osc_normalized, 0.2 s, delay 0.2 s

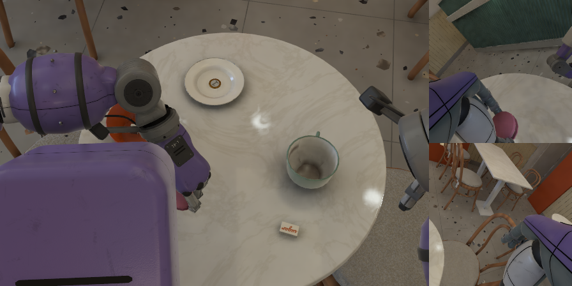R 580 40 1084, 0 0 -100, 100 0 0, 96, tips 15 -12 123, 21 106 124, 4 106 125, -13 107 122. L 367 309 821, 0 0 -100, -14 99 0, 21, tips 15 -22 124, 15 -72 126, 6 -44 65, -10 -41 57. Camera 188 -54 1654, 29 43 -85, 82 -57 0

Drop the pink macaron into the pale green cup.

[0.000, 0.001, 0.000, 0.000, 0.000, 0.000, -1.00, 0.000, 0.000, 0.000, 0.000, 0.000, 0.000, 0.000, 0.000, 0.000, 0.000, 0.000, 0.000, 0.268, -0.085, 0.046, -0.003, -0.009, 0.113, 0.87, 0.000, 0.000, 0.000, 0.000, 0.000, 0.000, 0.000, -0.005, -0.006, -0.007, -0.011, -0.009]
